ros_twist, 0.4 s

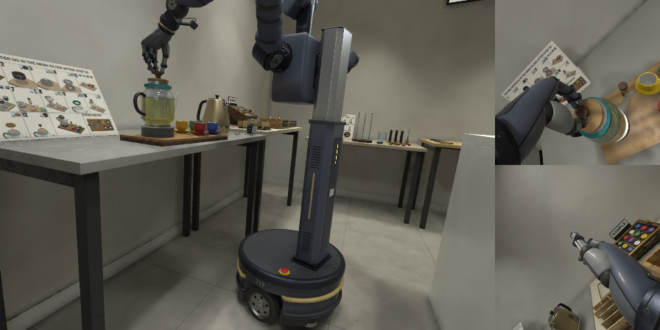R 388 -548 1169, 36 93 8, 90 -37 23, 0, tips 64 96 80, 23 80 105, 5 84 111, -13 79 106, -32 68 91. L 310 566 1062, 2 -1 -100, -99 -16 -1, 21, tips 15 -27 125, 24 -62 126, 7 -64 126, -10 -40 66, -21 -39 60. Base. Camera -601 1156 931, 61 -77 -19, -77 -63 7

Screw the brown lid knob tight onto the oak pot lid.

right_twist: {linear: {x: 0.000, y: 0.000, z: 0.000}, angular: {x: 0.00, y: 0.00, z: 0.00}}
right_gripper: {position: 0.000}
right_thumb: {thumb_x: 0.000, thumb_y: 0.000, thumb_z: 0.000}
right_index: {index_x: 0.000, index_y: 0.000, index_z: 0.000}
right_middle: {middle_x: 0.000, middle_y: 0.000, middle_z: 0.000}
right_ring: {ring_x: 0.000, ring_y: 0.000, ring_z: 0.000}
right_little: {little_x: 0.000, little_y: 0.000, little_z: 0.000}
left_twist: {linear: {x: 0.000, y: -0.002, z: -0.010}, angular: {x: 0.00, y: -0.01, z: -0.53}}
left_gripper: {position: 0.006}
left_thumb: {thumb_x: -0.001, thumb_y: 0.002, thumb_z: 0.000}
left_index: {index_x: 0.001, index_y: 0.001, index_z: -0.001}
left_middle: {middle_x: 0.000, middle_y: -0.001, middle_z: -0.001}
left_ring: {ring_x: 0.000, ring_y: 0.000, ring_z: -0.012}
left_little: {little_x: 0.002, little_y: -0.003, little_z: -0.009}
cmd_vel: {linear: {x: 0.000, y: 0.000}, angular: {z: 0.000}}
